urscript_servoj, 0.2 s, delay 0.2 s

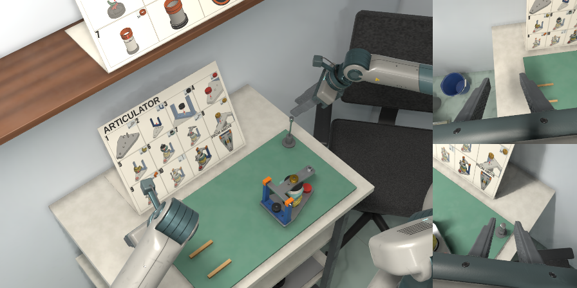R joints 123 86 -121 107 -91 58 6, 596 -547 186, 54 15 -83, 26 -97 0, 38. L joints 93 34 -62 120 -106 103 66, 615 117 343, 55 -12 -83, -22 -98 0, 60. Torso joints 711. Camera 38 586 1522, 39 -51 -77, -81 -59 -2
servoj([2.1533, 1.5096, -2.1135, 1.8621, -1.5828, 1.0037, 0.0976]) # right
rq_move(179) # right
servoj([1.6263, 0.5907, -1.0833, 2.0884, -1.8547, 1.7989, 1.1586]) # left
rq_move(135) # left
set_torso([0.711])

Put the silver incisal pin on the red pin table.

servoj([2.1445, 1.5036, -2.1261, 1.8607, -1.5905, 0.9836, 0.1021]) # right
